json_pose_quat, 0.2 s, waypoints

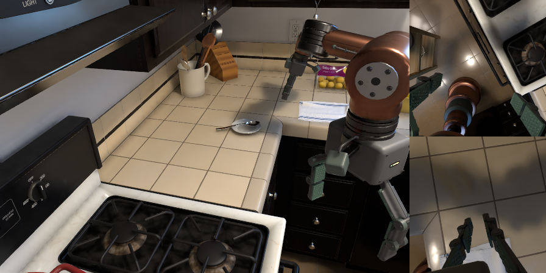R 82 -891 69, 13 -25 -96, -65 -75 11, 26. L 652 -35 295, 0 0 -100, 0 -100 0, 138. Camera 1023 226 719, -36 -78 -52, -89 45 -5
{"right": {"position": [0.082, -0.891, 0.069], "rotation": [0.099, 0.931, -0.336, 0.105], "gripper": 0.026}, "left": {"position": [0.652, -0.035, 0.295], "rotation": [0.000, 1.000, 0.001, 0.000], "gripper": 0.138}}

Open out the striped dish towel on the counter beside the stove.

{"right": {"position": [0.022, -0.892, 0.052], "rotation": [0.064, 0.926, -0.350, 0.125]}}
